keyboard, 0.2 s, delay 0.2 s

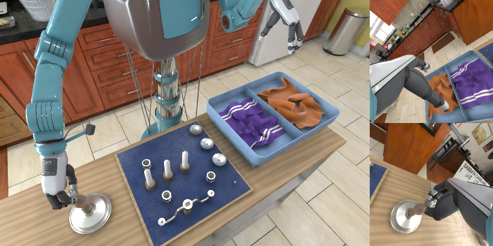R -299 552 222, 1 100 0, 2 0 -100, 18, tips 15 31 123, 25 65 125, 6 64 124. L 316 341 659, 0 100 0, -70 0 72, 96, tips 15 12 123, 21 -106 124, 4 -106 125. Base. Camera 713, 1 75 66, 100 -2 0

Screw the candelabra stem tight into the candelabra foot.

R> a1 e24 x15 middle 0 0 1
